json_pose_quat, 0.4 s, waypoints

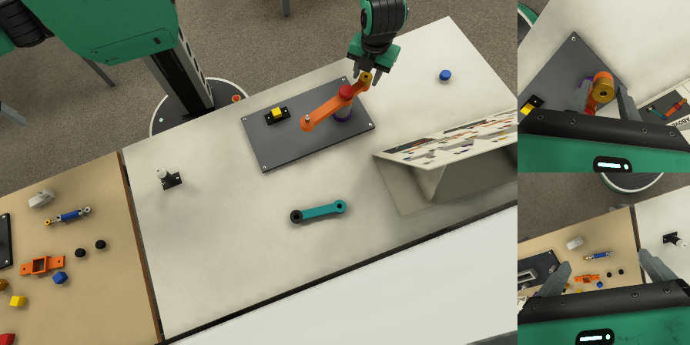R 399 -290 320, 0 0 -100, 0 100 0, 110. L 421 611 134, 0 0 -100, 71 70 0, 43. Camera 899 310 891, -36 -5 -93, 23 96 -14
{"right": {"position": [0.399, -0.290, 0.320], "rotation": [0.001, 0.000, -1.000, 0.001], "gripper": 0.110}, "left": {"position": [0.421, 0.611, 0.134], "rotation": [0.001, 0.385, 0.923, -0.001], "gripper": 0.043}}

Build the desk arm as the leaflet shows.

{"right": {"position": [0.399, -0.291, 0.320]}, "left": {"position": [0.421, 0.611, 0.138], "rotation": [0.001, 0.385, 0.923, 0.000], "gripper": 0.048}}
